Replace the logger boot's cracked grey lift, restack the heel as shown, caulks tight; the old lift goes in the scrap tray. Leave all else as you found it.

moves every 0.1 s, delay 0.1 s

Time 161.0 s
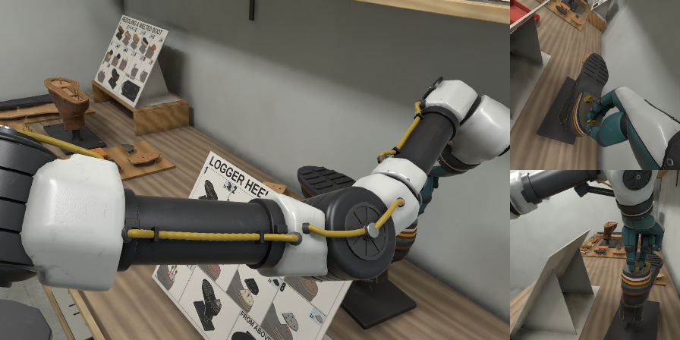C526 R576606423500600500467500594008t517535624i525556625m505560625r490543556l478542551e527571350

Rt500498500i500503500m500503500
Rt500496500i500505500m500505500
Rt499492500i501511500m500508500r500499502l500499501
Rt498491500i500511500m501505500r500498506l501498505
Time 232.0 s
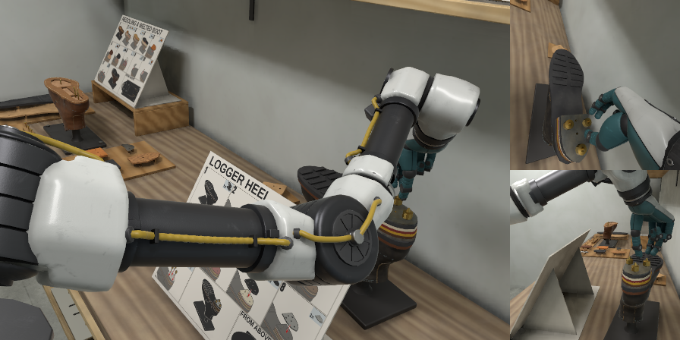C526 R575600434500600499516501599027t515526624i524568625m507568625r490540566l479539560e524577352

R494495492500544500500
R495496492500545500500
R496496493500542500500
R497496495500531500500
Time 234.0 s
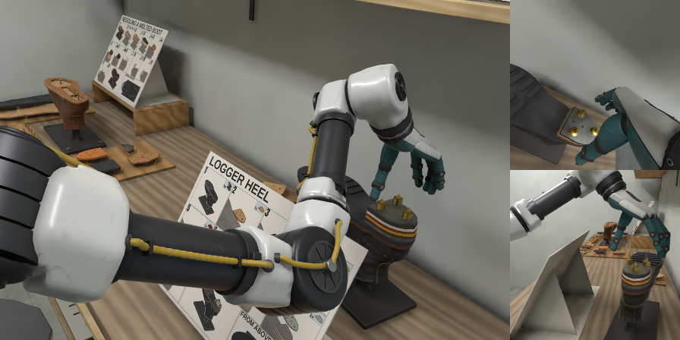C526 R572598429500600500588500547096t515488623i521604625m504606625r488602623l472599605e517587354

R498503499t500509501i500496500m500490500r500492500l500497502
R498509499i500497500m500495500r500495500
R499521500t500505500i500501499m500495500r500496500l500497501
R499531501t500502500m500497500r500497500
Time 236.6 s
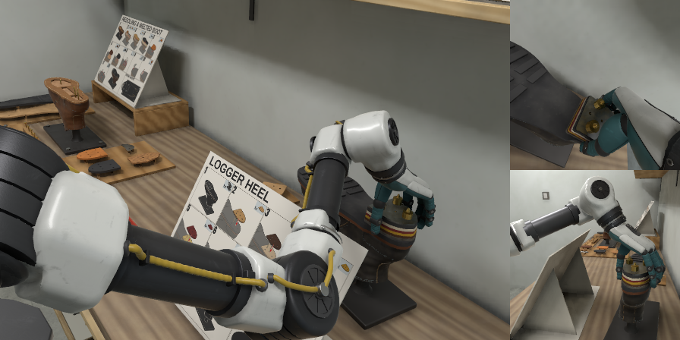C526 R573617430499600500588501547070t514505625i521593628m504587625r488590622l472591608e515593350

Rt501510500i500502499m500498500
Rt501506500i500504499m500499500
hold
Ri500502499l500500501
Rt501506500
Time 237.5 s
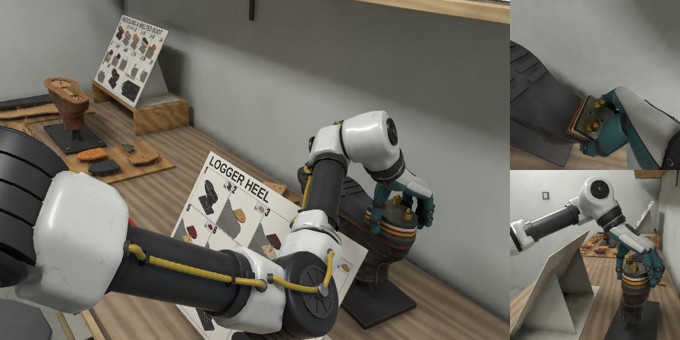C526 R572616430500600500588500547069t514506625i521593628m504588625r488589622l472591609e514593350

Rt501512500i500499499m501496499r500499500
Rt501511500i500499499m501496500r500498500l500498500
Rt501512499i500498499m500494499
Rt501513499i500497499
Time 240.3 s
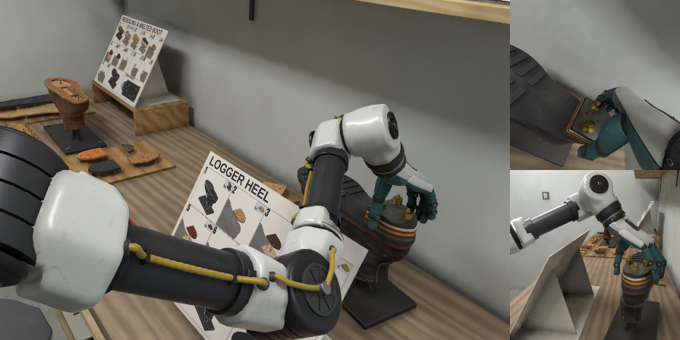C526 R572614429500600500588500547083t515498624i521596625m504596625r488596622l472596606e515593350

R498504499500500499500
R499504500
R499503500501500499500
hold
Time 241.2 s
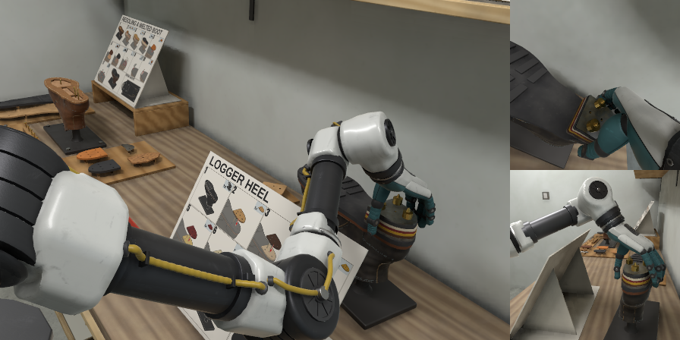C526 R572616430501600501588499547078t515500624i521593625m504593625r488595622l472592608e515594349

Rt500512500i500488500m500488500r500489500l500492501
Ri500496500m500499500r500496500l499500500
Rt501523499i499490500m500497500l500502500
Rt502537495i499483499m500493499
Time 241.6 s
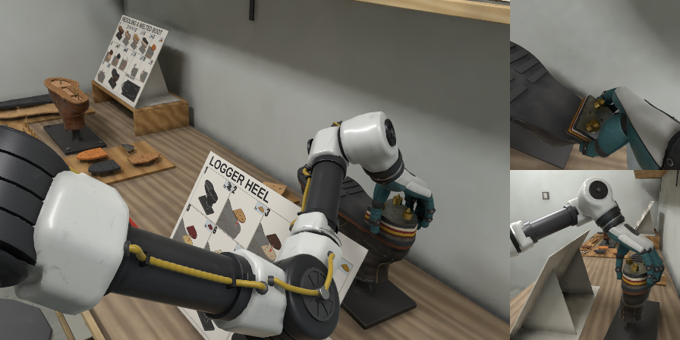C526 R572616430501600501588499547066t515505624i521586625m504586625r488583622l472584609e515594349

Rt503537494i499481499m500491499
Rt503536493i499478498m500487498r500496500l500497500
hold
Rt503536491i500477497m500486498r500495499l500494500
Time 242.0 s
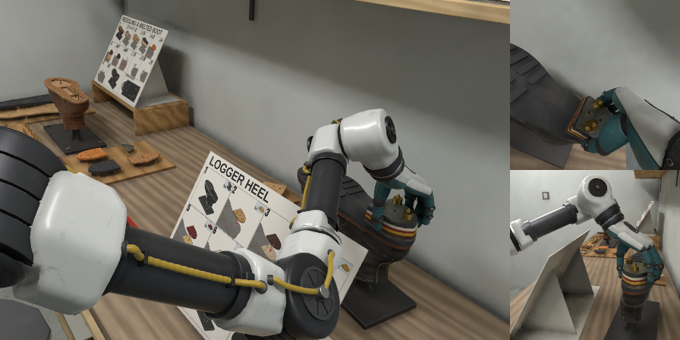C526 R572615429501600501588498547059t514511625i521585626m504586625r488582622l472583609e515594349

Rr500495499
Rm501486498r500495499
Rr500495500
hold
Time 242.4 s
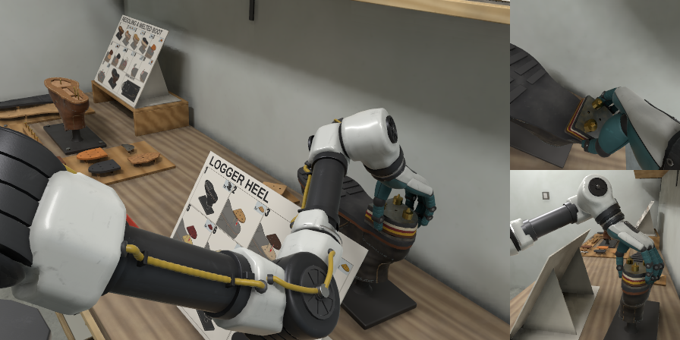C526 R572615429501600501588499547059t514511624i522585626m503585626r487579621l472579609e515593349

Rt504538491i498476496m501486497l500499500
Rt504537492r501495499
Rt504535493i499478497m500486498
Rm500487498
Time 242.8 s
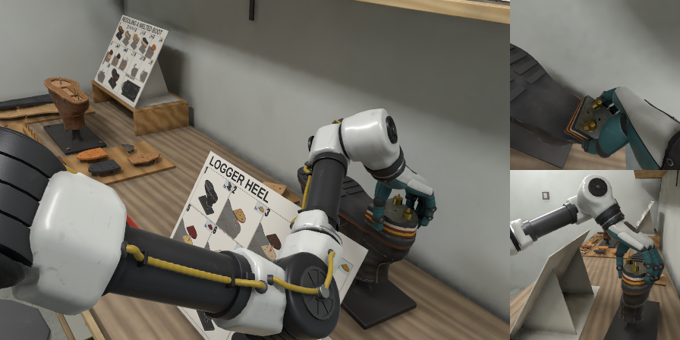C526 R573615429501600501588498547059t513510624i521584625m504584625r487577621l472578609e515593349

R497501500t504533494i499480498m500488498
R498495501t503532494l500499500
R498493501t503530495i499481498
R497490501t503530495
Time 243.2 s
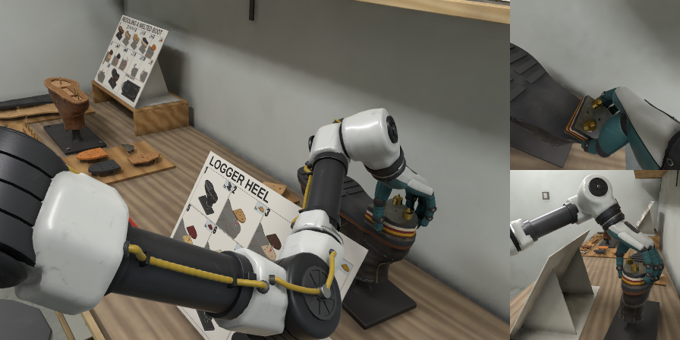C526 R573615429501600500588499547059t513510624i521584626m503584625r487576621l472577609e515593349

Rm501489499
hold
Rt503527496i499484498l500499500
Rt503526496r500498500
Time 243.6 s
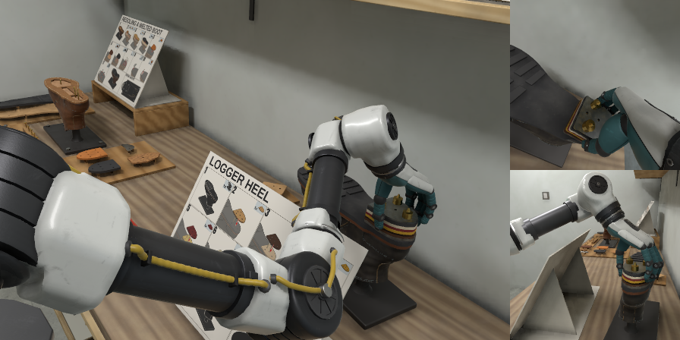C526 R572614429501600500588499547057t513510624i521583626m503583626r487577621l472577609e515593349

Rt503527495
Rt503530495i500482498m501490498
hold
R498493501
R498492501
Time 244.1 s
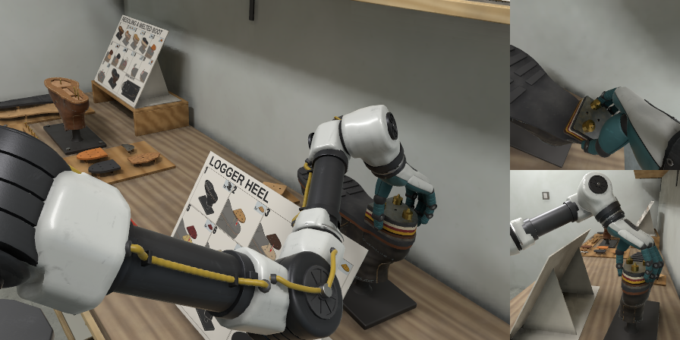C526 R572614429501600500588499547060t513509624i522584626m503584626r487578621l472576609e515593349

hold
hold
R497493501
Rt505532495
hold
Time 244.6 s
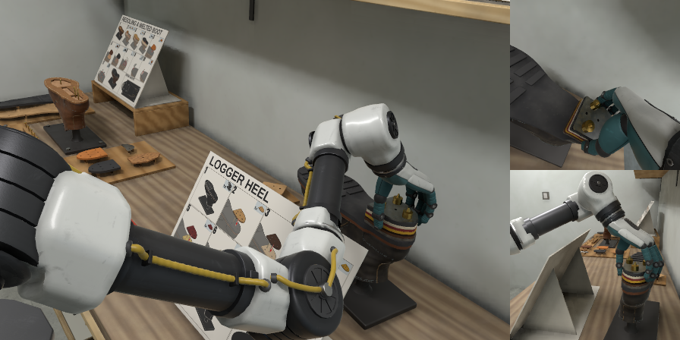C526 R572613429501600500588499547062t513508624i522585626m504584626r487579622l472576609e515593350

hold
hold
R498500501
R498504501t503530495m500488498r501497500
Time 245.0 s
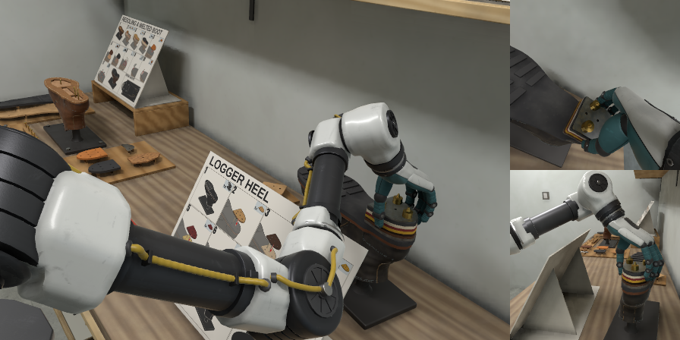C526 R572613429501600500588499547059t513510625i522584626m504584626r487577621l472576609e515593350

hold
R498500501
hold
hold
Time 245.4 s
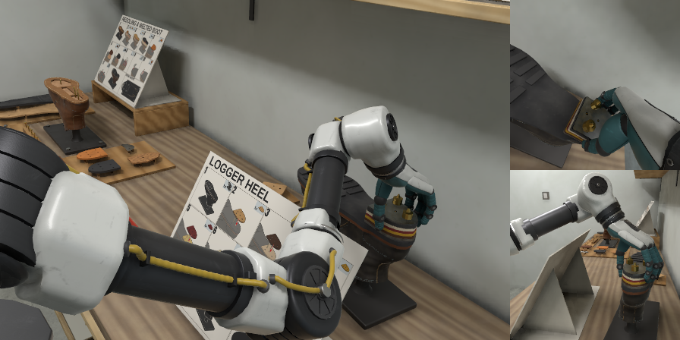C526 R573614429501600500588499547056t513511625i522583626m503582626r487577622l472576609e515593350

Rt504527495m501491498
Rt502513499i499491499m501495499r500499500l500501500
Rt501499500i499500500m500500501r500501500
Rt501497500i499503500m500502500r500505500l500506500
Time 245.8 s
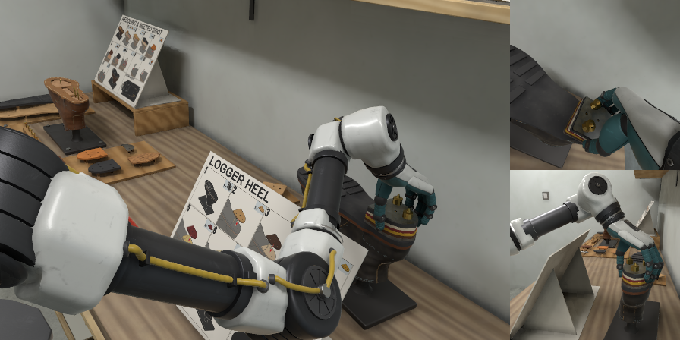C526 R573614429502600500588498547058t511510624i523583626m503583626r487577622l472576609e515593349

Rt501495500i500505500m500505500r501507500l500506500
Rt503489500i500512500m500512499r501517500l500516498
Rt503492500i499508500m501510499
Rt503495500
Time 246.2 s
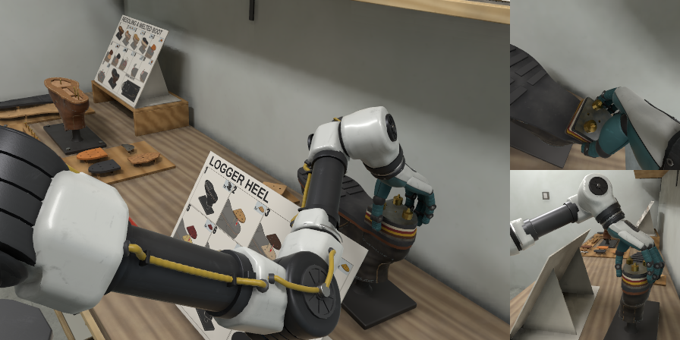C526 R572615430501600500588499547071t512503624i522590626m503588626r487587622l472585609e515593350

Rl501503499
Rl500503499
hold
R499498499
R499499499
R499501499499500500500
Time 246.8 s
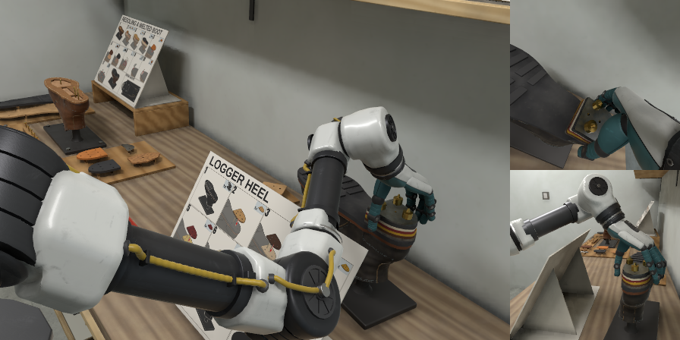C526 R572615430501600501588499547082t515498624i521595626m504595625r487596622l472597606e515593350

R499504499499500501500
R498504499
R498503499
hold
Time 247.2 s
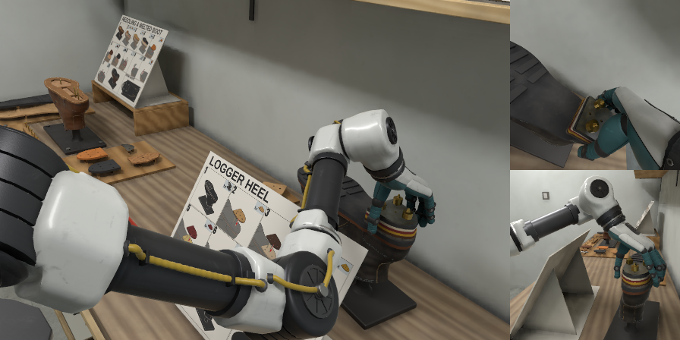C526 R572616430500600500588500547082t515498624i521595626m504596625r487596622l472597606e514594350

hold
hold
Rt500512500i500489500m500488500r500489500l500490503
Rt500513500l500489503
Rt500512500i500490500m500488500r500489500l500490502
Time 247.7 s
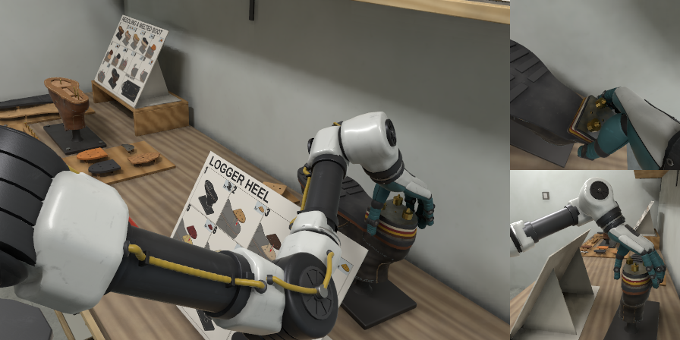C526 R572617430500600500588500547078t515500624i521593626m504593625r487594622l472594607e514594350

Rt500504500i500499500m500499500r500496500l500497500
Rt501518499i500492500m500497499
Rt502532496i499485499m500492499
Rt502536495i499482499m500491499
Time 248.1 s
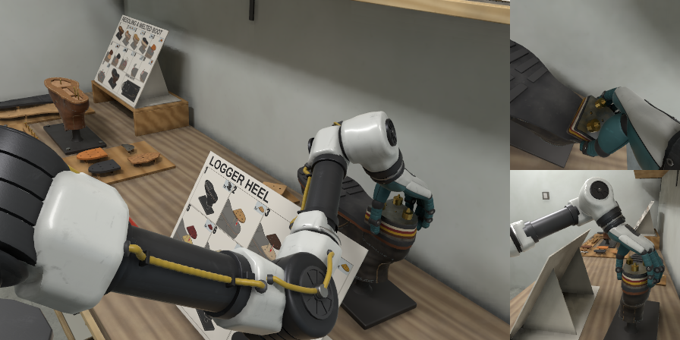C526 R572617430500600500588500547066t515506624i521588626m504587625r487584622l472585609e514594350

Rt502533494i499482498m501488499r500498500l501499500
Rt501529495i500483499r500494500l501496500
Rt500530494i499482498
Rt500532494i499481498m501487498r501496499l500496500
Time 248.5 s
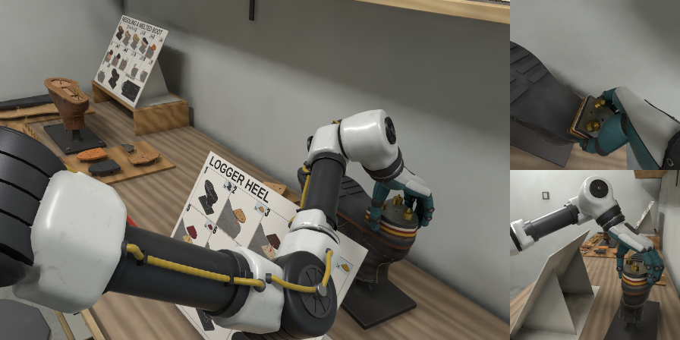C526 R572615430501600500588499547061t517510624i521586625m503587625r487584622l473584609e514593350

Rt500534493i499480498r501496499
Rt501535493m501486498r501496499
Rt501538492i499479498m501486498
Rt501539492i499478498r500495500
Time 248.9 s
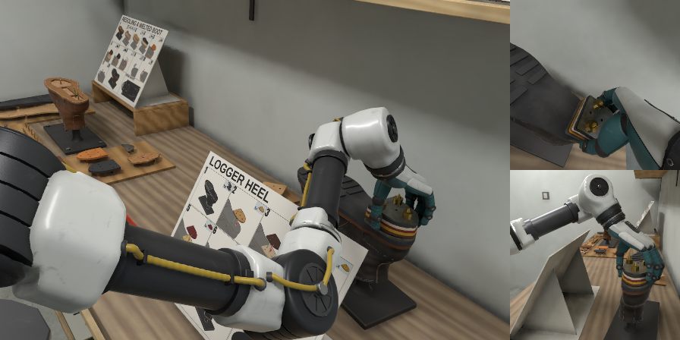C526 R572615430500600500588500547063t517508624i521586625m503586625r488582621l473580609e515593350

Rm500486498
Ri500478498
Rt501540491l500499500
hold
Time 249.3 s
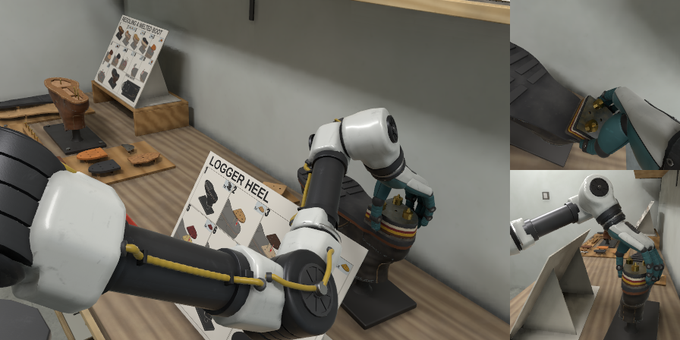C526 R572615430500600500588500547062t517508624i521586625m503586626r487581622l473580609e515593350

hold
hold
hold
hold
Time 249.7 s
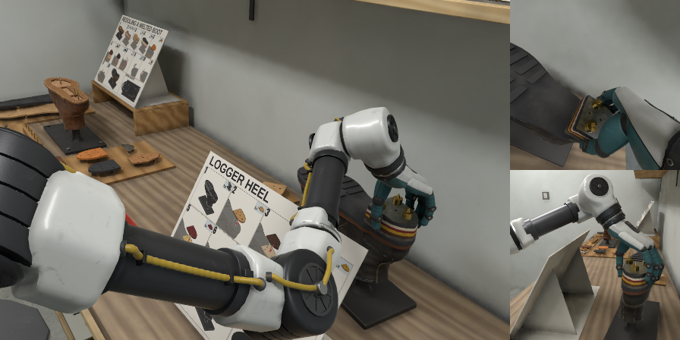C526 R572615429500600500588500547063t517508624i522587625m503586626r487581622l473579609e515593350

hold
Ri499477497m501485497r501495499
Rt503537492i499478497
R497501501t503533494i499480498m501487498
